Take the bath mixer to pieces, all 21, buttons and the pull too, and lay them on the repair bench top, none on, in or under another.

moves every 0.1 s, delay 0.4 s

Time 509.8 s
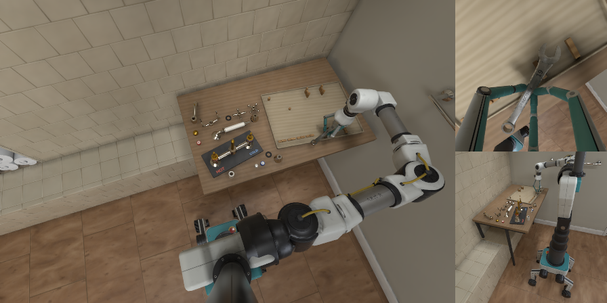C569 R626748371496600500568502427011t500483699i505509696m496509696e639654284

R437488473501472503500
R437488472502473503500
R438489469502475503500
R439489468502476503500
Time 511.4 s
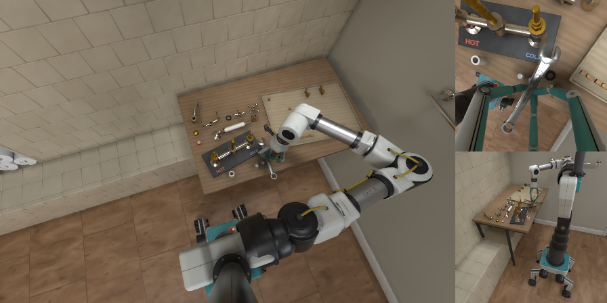C569 R546738334487599499597513522011t500483699i504509696m496509696e634658296

R498499500
hold
hold
hold
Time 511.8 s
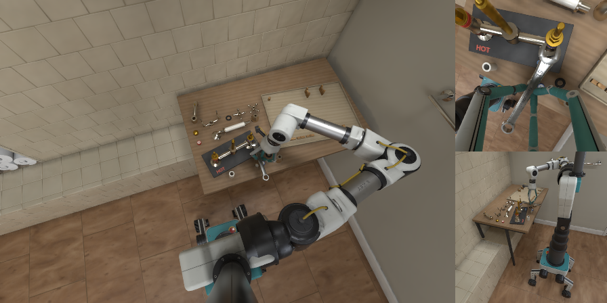C569 R540738335487599499597513523011t500483699i504509696m496509696e631659302

R499498501501500500500
R498498503502500500500
R497498504
R496498505
R496499505
R496499505
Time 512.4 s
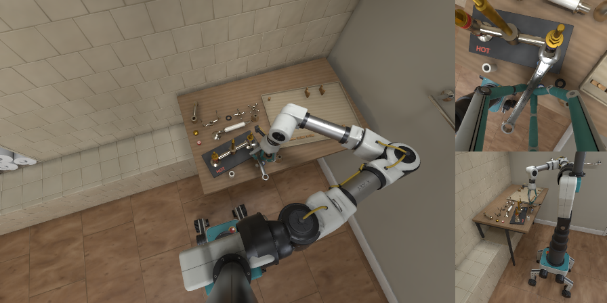C569 R540738335486599499596513523011t500483699i504509696m496509696e631659302

R496498505m520482488
R496498504
hold
hold
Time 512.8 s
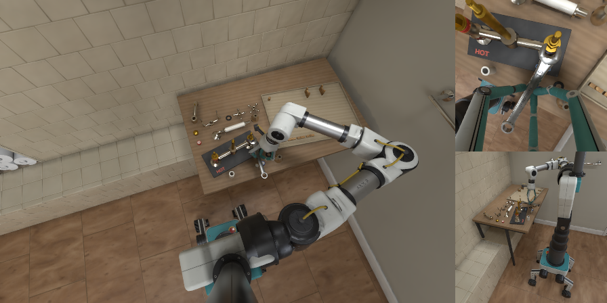C569 R539738337486599500597513523011t500483699i504509696m496509696e630659304

hold
hold
R502498500500496500500
R505498501500492500500
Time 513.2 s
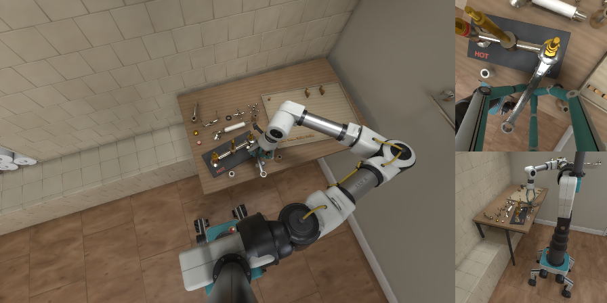C569 R538738339486599500596513523011t500483699i504509696m496509696e630659305

R508498503500488500500
R510498504500486500500
R513499506500483500500
R516499509500481500500i481484489m521485489
R518499511501479500500
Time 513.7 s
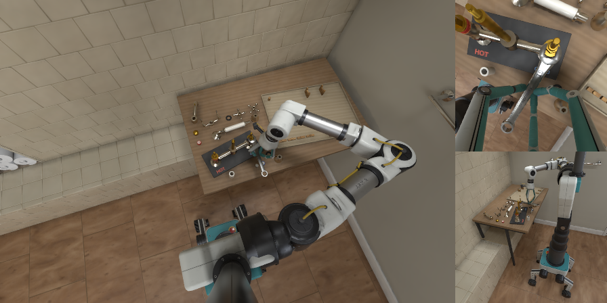C569 R540738339486599499595513530011t500483699i504508696m496508696e630659304

R518499513501478500500
R517499514501477499500
R516499516500477499500
R513498515500478499500
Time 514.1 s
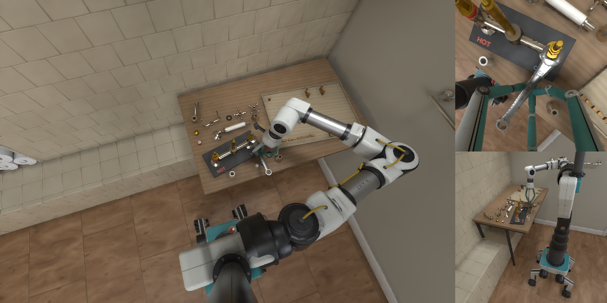C569 R544738342486599496586514548010t500480700i503506696m495505696e632659303

R511498514500480500500
R506498509500486500500
hold
R502498499
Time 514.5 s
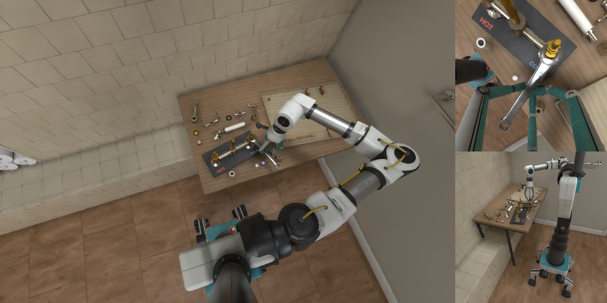C569 R549738346488599493571513569010t500481699i503507696m496507696e632659303

R505498496
R510498494
R514499491t500530488i480482488
R516499487501502500500
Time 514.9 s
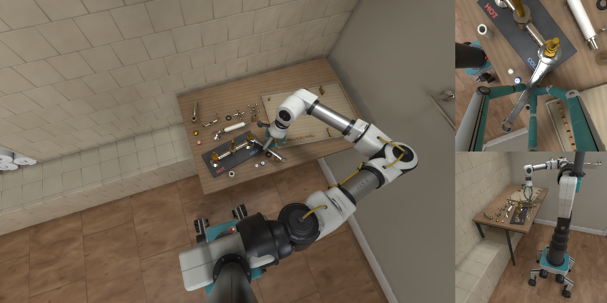C569 R550738348489599491562514577011t500482699i504508696m496508696e631659303

R514500481501504500500
R502502472501510500500
R485505464500515500500
R465506462500519499500
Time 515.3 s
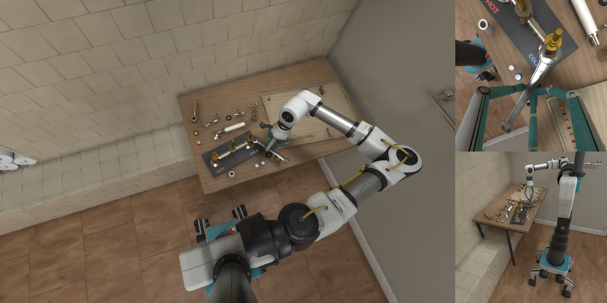C569 R554738346489599492562513577011t500483699i504508696m496508696e633658299

R451506463499520499500
R443503466500520500500
R440500467499520500500e477510540
R440497467500519501500e471510543
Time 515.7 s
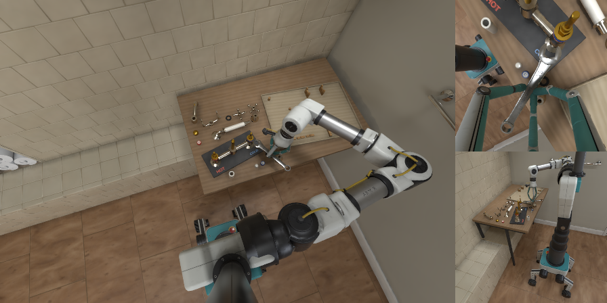C569 R552740337488599494573513567011t500483699i504508696m496508696e635657295

R441494467500518500500
R442493466500517500500
R443491465500516501500
R444490464500515501500
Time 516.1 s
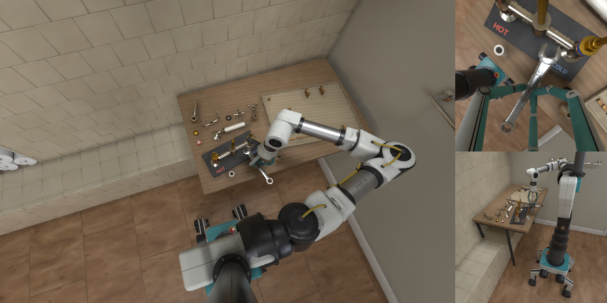C569 R533741326488599497586512549011t500483699i504508696m496508696e627661308

R446490466500513501500
R451493474500510501500e443509539
R458496485i480481488m521482488
R470500496500503500500t500515495i479488490m520487490
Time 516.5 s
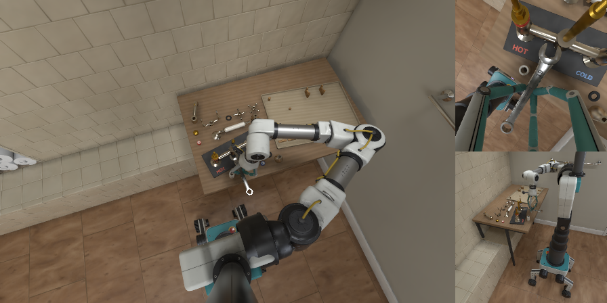C569 R514739315487599499594513532011t500483699i504508696m496508696e611666326

R481501503t500511497i483490493m515490493
R491501504500501500500t500490505i508504504m491504504
R496500502m492504504
Ri507504503
